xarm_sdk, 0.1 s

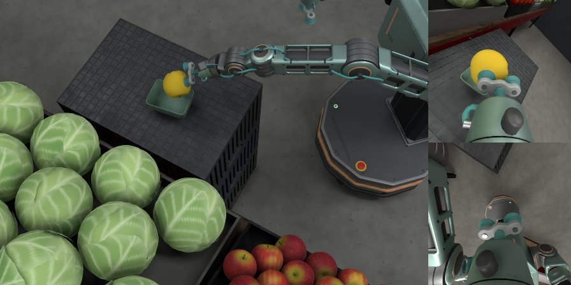R 454 -68 330, 0 0 -100, 0 -100 0, 40. L 825 -68 176, 77 -33 -54, -24 -94 23, 0. Camera 887 741 1490, -6 -39 -92, -96 26 -5
right.set_servo_cartesian([453.8, -68.2, 329.9, -179.9, 0.0, 0.0])
right.set_gripper_position(850)
left.set_servo_cartesian([825.0, -68.1, 176.1, 156.8, -53.7, 4.7])
left.set_gripper_position(0)

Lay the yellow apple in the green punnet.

right.set_servo_cartesian([453.3, -68.0, 330.1, -179.9, 0.1, 0.0])
left.set_servo_cartesian([842.5, -78.1, 151.0, 153.4, -54.7, 6.0])
